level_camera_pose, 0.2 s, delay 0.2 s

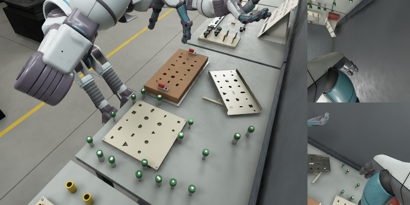R 49 311 656, 0 100 0, 82 0 -58, 119, tips 21 -13 152, 30 130 154, 6 130 155. L 435 270 815, 55 -68 -49, 32 -37 87, 119, tips 21 14 152, 30 -130 154, 6 -130 154. Base. Camera 1567, 0 71 70, 100 0 0
R512578414500600500582500442119t500500500i500500500m500500500 L609567454555432451532463587119t500500500i500500500m500500500 B500500500

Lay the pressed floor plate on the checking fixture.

L591578442509436424527428564119
